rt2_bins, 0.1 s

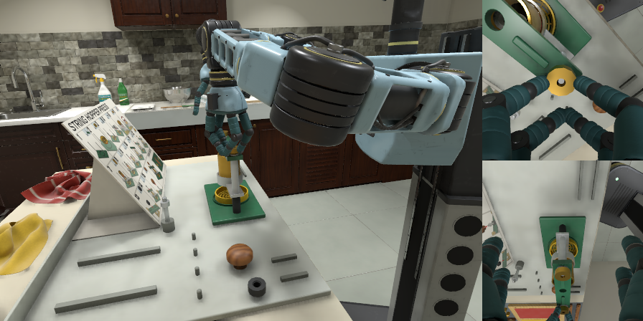R 528 -70 241, -10 24 -97, -92 -38 0, 112, tips 18 -66 131, 19 66 131, -19 66 131, -19 -66 131. L 437 183 196, 0 0 -100, -91 42 0, 22, tips 19 18 131, 19 -20 131, -19 -2 128, -19 7 129. Base. Camera 295 754 377, 19 -92 -34, -98 -18 -4

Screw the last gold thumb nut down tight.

0 128 128 128 128 128 128 0 128 128 128 128 128 128 128 128 128 128 128 128 128 128 128 128 129 114 239 128 128 128 128 128 128 128 128 128 128 128 128 128 128 128
